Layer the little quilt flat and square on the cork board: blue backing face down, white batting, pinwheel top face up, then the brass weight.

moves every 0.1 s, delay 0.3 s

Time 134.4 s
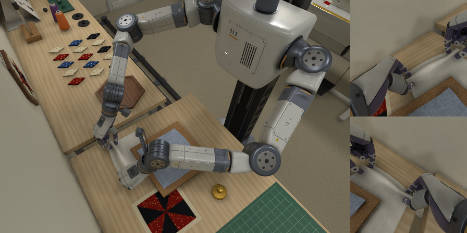C554 R441712364520597484427504431002t515533625i516558626m506544574r490540566l479539560e456649471 L464712332491597524587496549006t515469624i516439626m506457574r490460566l479461560e573671330

Rt500507500i501492498 Lt499496500i500506500
Rt500506498 Lt500496500i501506499
Rt501513496i502486496m500500498r500500498l500500498 Lt500495500i501506498
Rt502519493i503482493m500500497r500500497l501500497 Lt500494500i501506499
Rm500500497r500500497 Lt500493500
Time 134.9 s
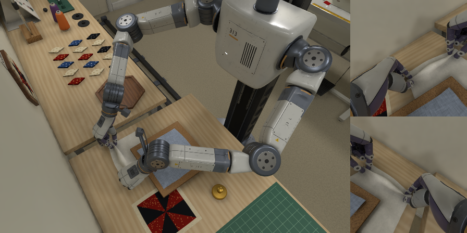C554 R441712364520597484427504431000t514536626i517553626m506544574r490540566l479539560e456649471 L464712332491597524587496549000t515464625i516447626m506457574r490460566l479461560e573671330

Ri503483493m500500497r500500497l501501497 Lt501493498
Rm500500497r500500497 Lt501487495i502511496m500500498r500500498l500500498
Rm500500497r500500497l500500498 Lt502482493i503517493m500500497r500500497l500500497
Rm500500497r500500497l500500498 Lt502479493i503517493m500500497r500500497l501500497
Rm500500497l500500498 Lm500500497r500500497l501499497
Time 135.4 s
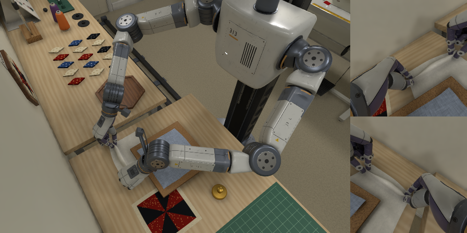C554 R441712364520597484427504431000t514536625i517551626m506544569r490540561l479540555e456649471 L464712332491597524587496549000t515464626i517449626m506457573r490460566l479461559e573671330

Rm500500497r500501497l500501498 Lm500500497r500500497
R500499500m500500497l500501498 L501499500t502478493m500500497r500500497l500500498
R501497500500501500500 L501496501m500500497r500500497l500500498
R502492501m500501498r500501499l500501499 L502492502500501500500m500500497l500500498
R503488502501501500500 L503487503t502478493i503517493m500500497r500499497l500499498
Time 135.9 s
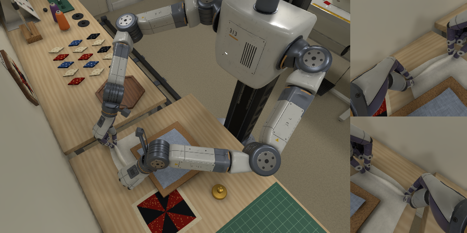C554 R441712364520597484427504431000t514536625i517551626m506544564r490541557l479541552e456649471 L464711332491597524587496549000t515464626i517450625m506456568r490460560l479460554e573671330

R503484502501501499500r500501499 L504484504500501499500m500500497l500499498
R504483502r500501499 L504483504m500499498
R504484502501500499500 L503483503501501499500r500499499l500499499
R505485503 L504484503501500499500m500499499
R504485503501499499500 L504484503r499498499
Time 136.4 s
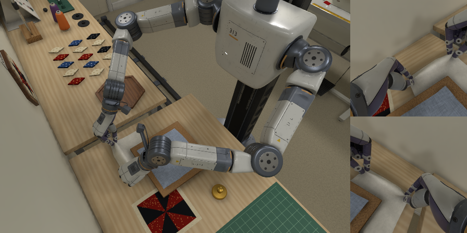C554 R442706365520597485426505433000t514536625i517551626m506545563r490542556l478542551e455647472 L466706333492597524587495548000t515463626i518448626m506456564r490459557l479459552e573669329

R503486503501499498500r499501500 L505486503501499498500
R503488502 L504488503
R502490501501499499500 L503491502
R502494501 L502494501
hold
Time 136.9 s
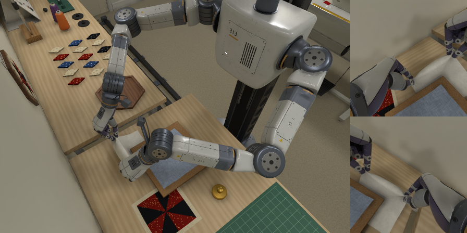C554 R444699366522597487427507432000t514536625i517551626m506545563r490543556l478542551e455644473 L468699335494597525587492549000t515463626i518449626m506455563r490457556l478458551e573667327

L500499500
R500499500
hold
hold
hold
hold
